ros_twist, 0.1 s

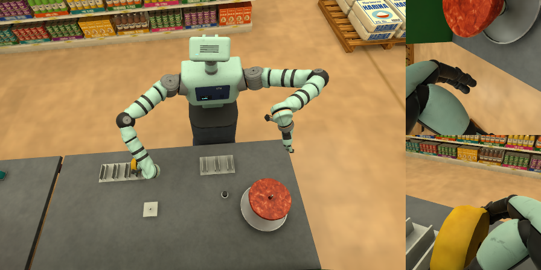R 398 -477 884, 2 -67 -74, -100 -2 -1, 81, tips 14 -13 102, 18 90 104, 2 86 105. L 437 344 1137, -28 53 -80, -93 6 36, 75, tips 13 4 104, 20 -83 106, 5 -83 105. Base. Camera 917 -28 2051, -51 -4 -86, 4 100 -6

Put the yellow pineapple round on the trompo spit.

right_twist: {linear: {x: -0.134, y: 0.043, z: 0.125}, angular: {x: 0.01, y: -0.02, z: -0.13}}
right_gripper: {position: 0.073}
right_thumb: {thumb_x: 0.000, thumb_y: 0.000, thumb_z: 0.000}
right_index: {index_x: 0.000, index_y: 0.000, index_z: 0.000}
right_middle: {middle_x: 0.000, middle_y: 0.000, middle_z: 0.000}
left_twist: {linear: {x: 0.000, y: 0.000, z: 0.000}, angular: {x: 0.00, y: 0.00, z: 0.00}}
left_gripper: {position: 0.075}
left_thumb: {thumb_x: 0.000, thumb_y: 0.000, thumb_z: 0.000}
left_index: {index_x: 0.000, index_y: 0.000, index_z: 0.000}
left_middle: {middle_x: 0.000, middle_y: 0.000, middle_z: 0.000}
cmd_vel: {linear: {x: 0.000, y: 0.000}, angular: {z: 0.00}}
